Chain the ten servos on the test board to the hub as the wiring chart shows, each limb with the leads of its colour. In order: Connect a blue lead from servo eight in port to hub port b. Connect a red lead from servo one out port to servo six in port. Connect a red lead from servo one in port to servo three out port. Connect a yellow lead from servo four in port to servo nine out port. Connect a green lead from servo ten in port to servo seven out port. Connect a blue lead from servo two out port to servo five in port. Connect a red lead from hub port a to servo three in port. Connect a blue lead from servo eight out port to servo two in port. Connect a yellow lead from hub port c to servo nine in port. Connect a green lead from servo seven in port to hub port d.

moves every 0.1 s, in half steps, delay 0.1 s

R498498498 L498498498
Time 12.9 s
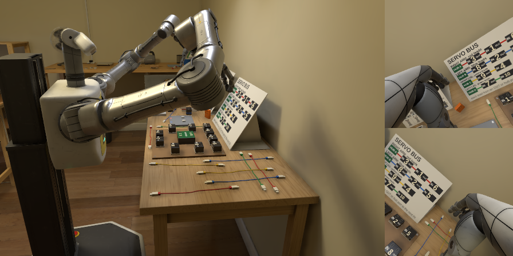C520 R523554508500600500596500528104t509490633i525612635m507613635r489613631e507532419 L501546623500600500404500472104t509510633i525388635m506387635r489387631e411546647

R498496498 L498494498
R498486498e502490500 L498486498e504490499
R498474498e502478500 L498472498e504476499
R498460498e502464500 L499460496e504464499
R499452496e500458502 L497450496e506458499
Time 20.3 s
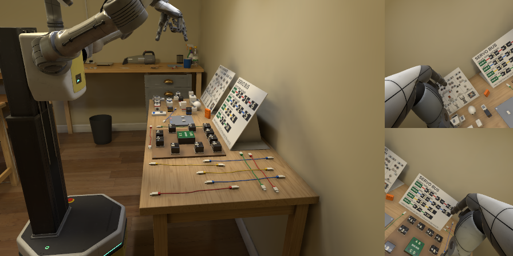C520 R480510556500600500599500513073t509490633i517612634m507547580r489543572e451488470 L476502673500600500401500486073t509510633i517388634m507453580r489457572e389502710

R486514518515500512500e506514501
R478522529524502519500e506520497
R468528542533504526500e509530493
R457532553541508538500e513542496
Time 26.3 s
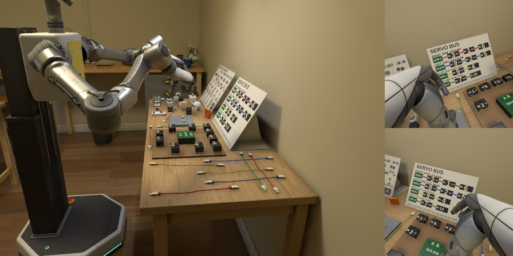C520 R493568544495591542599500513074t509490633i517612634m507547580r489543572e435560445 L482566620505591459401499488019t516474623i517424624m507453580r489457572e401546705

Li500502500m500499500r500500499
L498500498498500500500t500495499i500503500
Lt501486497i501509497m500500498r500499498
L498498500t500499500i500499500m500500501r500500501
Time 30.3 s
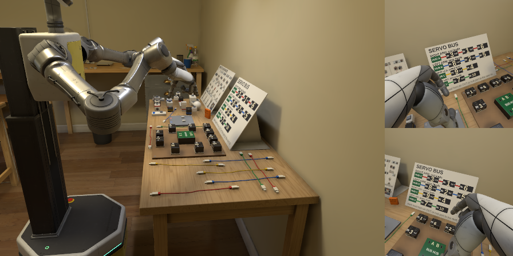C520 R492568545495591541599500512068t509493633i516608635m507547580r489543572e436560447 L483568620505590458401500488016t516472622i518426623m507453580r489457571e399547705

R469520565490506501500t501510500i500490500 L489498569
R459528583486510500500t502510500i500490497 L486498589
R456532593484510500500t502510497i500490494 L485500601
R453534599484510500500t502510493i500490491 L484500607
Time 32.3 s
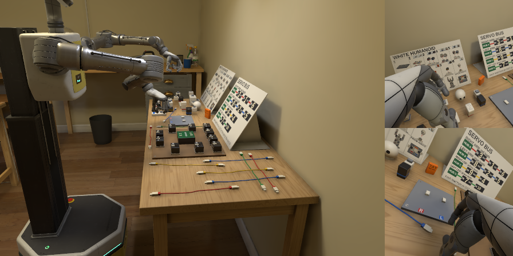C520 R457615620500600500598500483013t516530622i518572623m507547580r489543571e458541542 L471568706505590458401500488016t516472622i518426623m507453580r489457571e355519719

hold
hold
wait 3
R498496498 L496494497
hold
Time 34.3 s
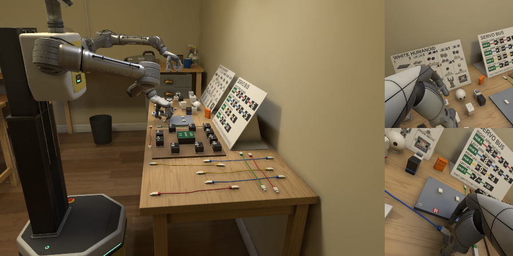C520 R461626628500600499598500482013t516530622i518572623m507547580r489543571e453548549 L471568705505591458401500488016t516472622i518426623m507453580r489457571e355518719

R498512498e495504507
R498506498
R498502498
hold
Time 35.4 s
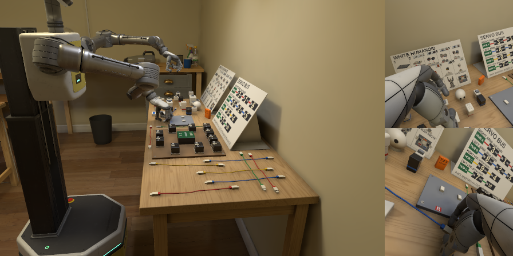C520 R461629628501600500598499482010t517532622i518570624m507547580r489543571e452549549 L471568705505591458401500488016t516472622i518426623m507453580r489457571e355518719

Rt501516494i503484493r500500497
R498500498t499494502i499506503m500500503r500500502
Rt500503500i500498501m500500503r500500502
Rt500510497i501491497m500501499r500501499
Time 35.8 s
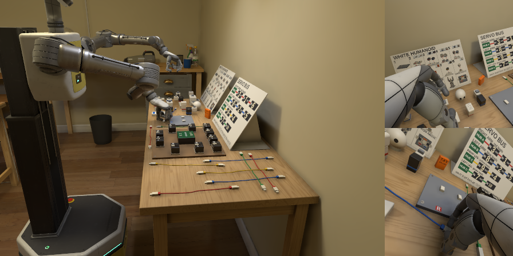C520 R461629628500600500598500482000t518539621i519563621m507546577r489543569e452550549 L471568705505591458401500488016t516472622i518426623m507453580r489457571e355518719

Rt501508498i501494498m500500496r500500497
Rt500506499r500500497
Rt500507498i501495498m500500497r500501497
Rt501508498i501493498
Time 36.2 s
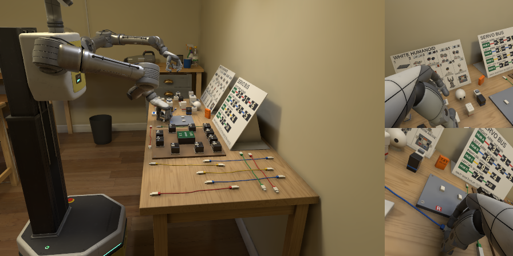C520 R461629628500600500598500482000t518539621i519563622m507547576r489544568e452550549 L471568705505591458401500488016t516472622i518426623m507453580r489457571e355518719

Rt501508498
R500496498t501509497i501492497r500500499
R498490498t501510496i501491496m500500499
R500476498t501511496i502490496r500500499
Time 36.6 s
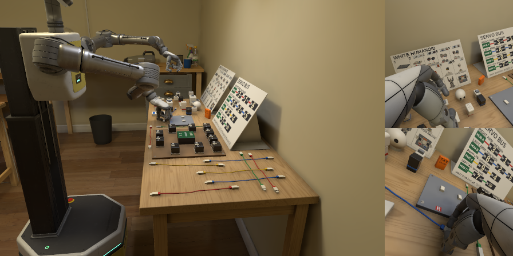C520 R461629628500600500598500482000t518539622i519563623m507547574r489545565e452549549 L471568705505591458401500488016t516472622i518426623m507453580r489457571e355518719

R502458498t501512496i502489495
R508440499t501513495i502488494m500501499r500500499
R512424500t501514494i502486493e512454498
R520414501t501515494m500500499r500501499e512448500
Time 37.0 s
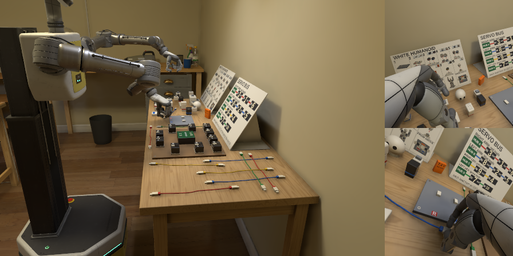C520 R462621628500600500598500482000t518540622i519563623m507547573r489545564e454546548 L471568705505591458401500488016t516472622i518426623m507453580r489457571e355518719

R526406501t501516494i502485492m500500499e512444498
R530406502t502516493i502484491m500500498r500501499e510446497
R534404502t502517493e508446497
R536406505t502518492i503483490r500500499e506444501
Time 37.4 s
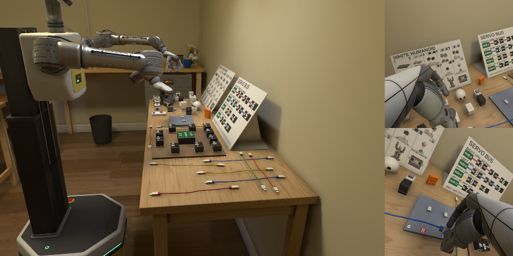C520 R467603629500600500598500482000t518540623i519563624m507548571r489546563e457534546 L471568705505591458401500488016t516472622i518426623m507453580r489457571e355518719

R535408507t502518491i501482489m500500499r500500499e503444504 Le504508501
R532414516t502519491i502481489r500500499
R533420528t502520490i503481488r500500499
R527440540t502520490i502480488m500501499
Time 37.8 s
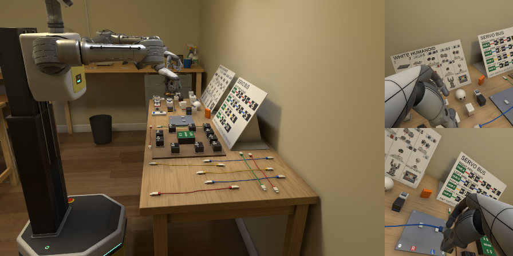C520 R475583632500600500598500482000t518540623i520563624m507548569r489546562e457521548 L471568705505591458401500488016t516472622i518426623m507453580r489457571e355518719

R526448552500498500500t503521490r500501499
R519456557t503521490
R513462554502496498500t502521490m500500499
R509464541t502520490i502480487
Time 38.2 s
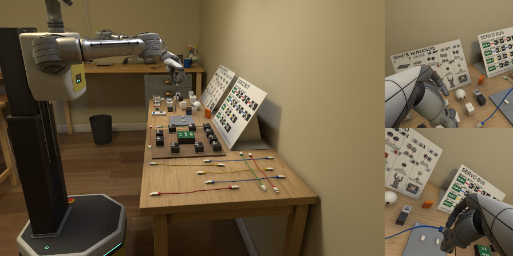C520 R480574641499600499598501483000t518540623i521562624m507549569r489547561e453517555 L471568705505591458401500488016t516472622i518426623m507453580r489457571e355518719

R505460527502494498500t502520490e478468531
R500448512500494498500t502520490e482446516
R501434496500494498500t503520490e492444499 L499496494
R500424482502494498500t503521490e504452482 L500496486
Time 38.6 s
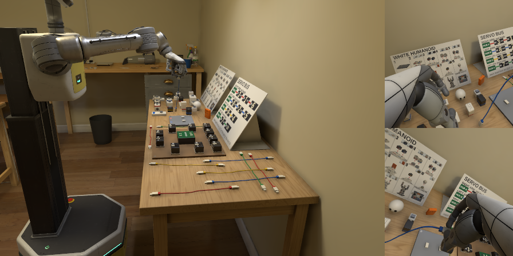C520 R482566648499600499599501486000t518540623i520563624m507549568r489547561e449511561 L471568705505591458401500488016t516472622i518426623m507453580r489457571e355518719

R500422470502492500500t503521490e510456471 L500500472
R503418462500494500500t503521490e509454465 L502500454
R502414454500494500500t503521490e511456459 L506500438500498500500
R503414446500492500500t503521490e514456451 L506500420
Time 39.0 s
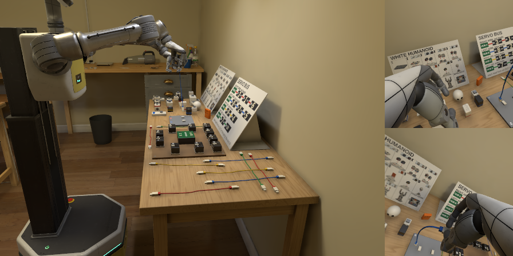C520 R482550643500600500600500491000t518540623i520562624m507549568r489547561e451500555 L472568700505591458401500488016t516472622i518426623m507453580r489457571e355518719

R504416436500492500500t503521490e514454441 L509502402
R505416428500494502500t503521490 L510500390
R504418420498494502500t503521490 L513502385
R506424410498492500500t503521490 L511502382
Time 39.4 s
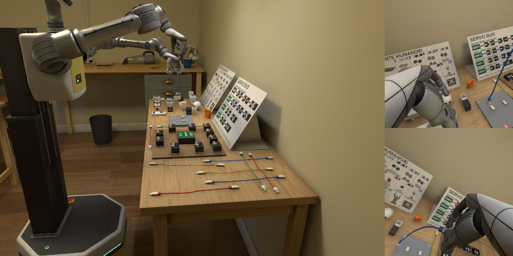C520 R483533631500600500600500496000t518540623i520562624m507549568r489547561e454490541 L474569682505591458401500487016t516472622i518426623m507453580r489457571e359521719

R507438402500492500500 L512502380
R508458394500494502500e515482401 L512502380
R508474390498494502500e511490399 L514502381
R508488390498494502500e510500396 L512504380
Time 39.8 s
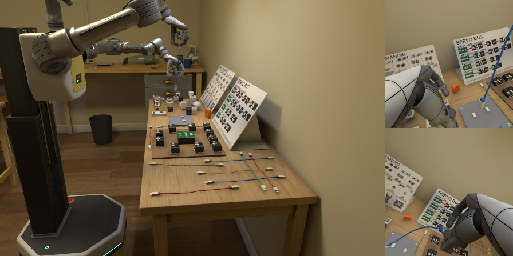C520 R485520609501600500600499502000t518540623i520562624m507549568r489547561e457483516 L477569655505591458401500487016t516472622i518426623m507453580r489457571e374535717

R510496396500494502500e507510400 L511504382
R508498404500494502500e502512407 L511502382
R505500412498494502500e497512417 L511502382
R504500420498494502500e494512425 L512504380
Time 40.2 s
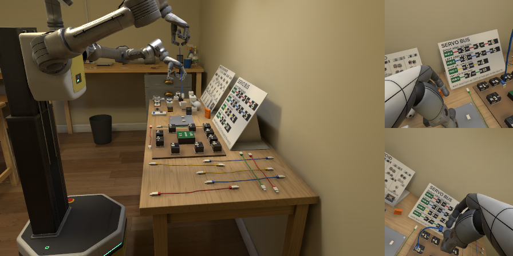C520 R487519591501600501600499506000t518540623i520562624m507549568r489547561e458485501 L480570635506591458401500487016t516472622i518426623m507453580r489457571e387544712

R503500430498494502500e493510432 L511502382
R504500438 L511502386
R503498448500496500500 L510502396
R502498456 L508502410
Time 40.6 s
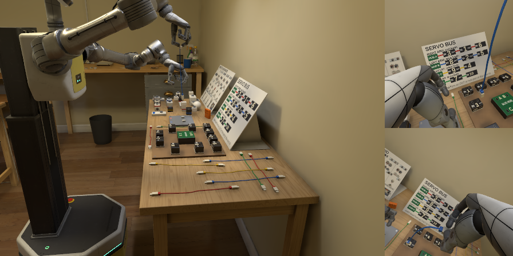C520 R488519577500600500600500510000t518540623i520562624m507549568r489547561e456486486 L482571611505590458401500487016t516472622i518426623m507453580r489457571e406553699

R500498466500498500500 L505500428
R499498476 L503500448
R498498486500498502500 L500500468
R497498492 L500500484
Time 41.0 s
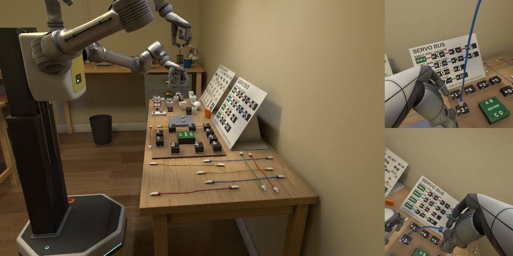C520 R489519569500600500599500512000t518540623i520562624m507549568r489547561e455487479 L484572596505590458401500487016t516472622i518426623m507453580r489457571e417557688

hold
L498498498
R498498500
hold
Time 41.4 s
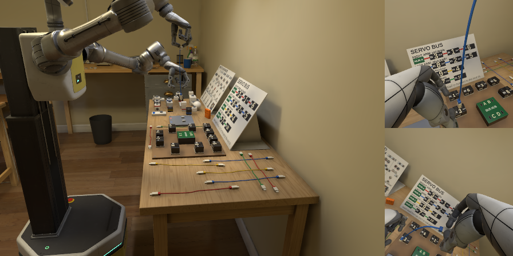C520 R489519568499600500599501512000t518540623i520562624m507549568r489547561e454488478 L485572593505590458401500487016t516472622i518426623m507453580r489457571e419557687

hold
R498498500500500498500
R496498499
L498500500
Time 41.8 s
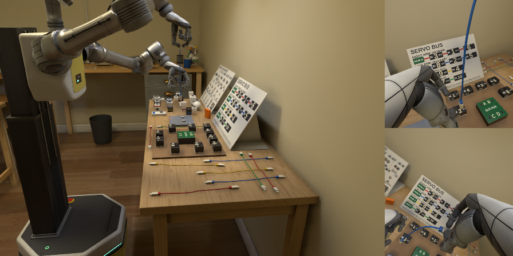C520 R489519569500600500599500512000t518540623i520562624m507549568r489547561e454488478 L484572593505590458401500487016t516472622i518426623m507453580r489457571e419557687

hold
R498498500
L498498500
hold
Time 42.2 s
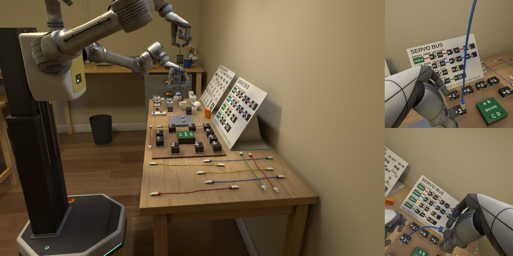C520 R489519569500600500599500512000t518540623i520562624m507549568r489547561e454488478 L484572594505590458401500487016t516472622i518426623m507453580r489457571e419557687

hold
hold
hold
hold
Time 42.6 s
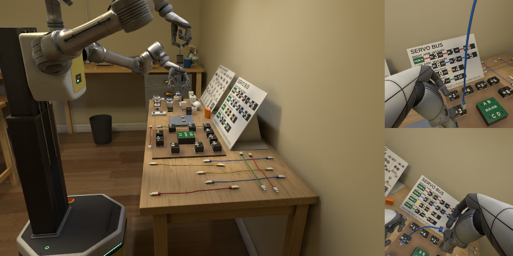C520 R489519569500600500599500512000t518540623i520562624m507549568r489547561e454488478 L484572594505590458401500487016t516472622i518426623m507453580r489457571e418557687

hold
hold
L499504496
L499512492500500498500
L502524488501500496500e501514492
